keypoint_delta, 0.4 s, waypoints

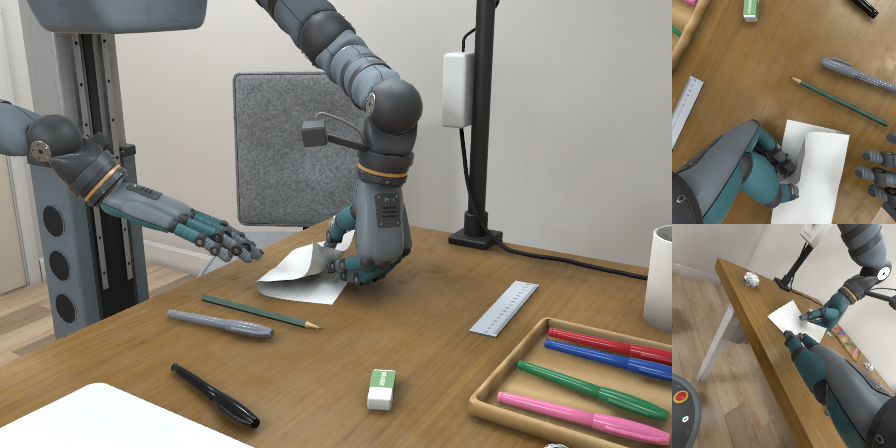R -208 337 851, 13 99 -1, 99 -13 4, 30, tips 55 104 74, 27 143 97, 4 154 102, -18 145 97, -40 123 85. L -4 328 840, -45 71 54, -32 -69 65, 15, tips 10 -11 125, 20 -40 122, 5 -42 123, -13 -47 122, -27 -49 110. Camera 1085, 0 30 95, 100 2 0

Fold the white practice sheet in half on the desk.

R521504507505500501495501486t501500500i501500500m500500500r500500500l500500499 L500500500501503497498497503t500500500i501500500m500499500r500500500l500500500
